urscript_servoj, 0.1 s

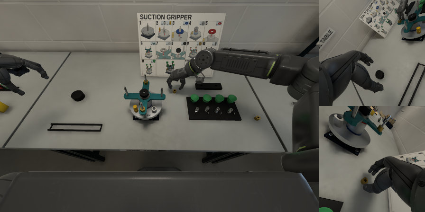R joints 91 41 -105 94 109 -42 -32, 526 -82 42, 0 0 -100, 26 97 0, 34, tips 13 16 105, 20 62 105, 6 63 106, -8 34 55, -18 33 50. L joints 125 103 -99 121 100 -79 -4, 381 400 222, 0 0 -100, -91 42 0, 64, tips 12 -1 105, 20 -78 105, 5 -78 105, -9 -34 56, -18 -33 50. Torso joints 687. Base. Head 0 57. Camera 123 1 493, 54 0 -84, 0 -100 0
servoj([1.5831, 0.7111, -1.8292, 1.6466, 1.8984, -0.7376, -0.5592]) # right
rq_move(148) # right
set_thumb([0.013, 0.016, 0.105]) # right
set_index([0.020, 0.062, 0.105]) # right
set_middle([0.006, 0.063, 0.106]) # right
set_ring([-0.008, 0.034, 0.055]) # right
set_little([-0.018, 0.033, 0.050]) # right
servoj([2.1786, 1.7909, -1.7221, 2.1116, 1.7430, -1.3704, -0.0705]) # left
rq_move(52) # left
set_thumb([0.012, -0.001, 0.105]) # left
set_index([0.020, -0.078, 0.105]) # left
set_middle([0.005, -0.078, 0.105]) # left
set_ring([-0.009, -0.034, 0.056]) # left
set_little([-0.018, -0.033, 0.050]) # left
set_torso([0.687])
set_base([0.000, 0.000, 0.0000])
set_head([0.0010, 0.9990])

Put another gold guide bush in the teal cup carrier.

servoj([1.5738, 0.7094, -1.8320, 1.6442, 1.8883, -0.7285, -0.5597]) # right
rq_move(149) # right
servoj([2.1776, 1.7914, -1.7235, 2.1120, 1.7421, -1.3688, -0.0710]) # left
rq_move(51) # left
set_index([0.019, -0.078, 0.105]) # left
set_base([0.000, 0.000, -0.0001])
